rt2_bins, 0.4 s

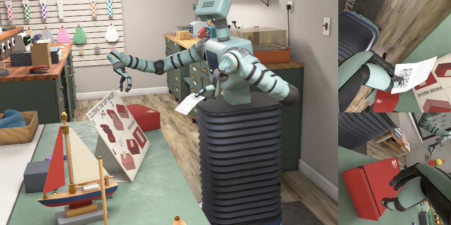R 573 -187 171, 23 25 -94, -62 78 6, 28, tips 13 19 104, 18 59 105, 3 60 105. L 331 433 247, 92 -24 -30, 34 18 92, 0, tips 14 -35 104, 18 -41 105, 2 -42 104. Base. Camera 793 2133 664, -19 -95 -26, -98 21 -4

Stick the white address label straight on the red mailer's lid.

0 128 128 128 128 128 128 165 128 128 128 128 128 128 128 128 128 128 127 128 128 128 128 255 127 129 129 128 128 128 128 129 128 128 128 128
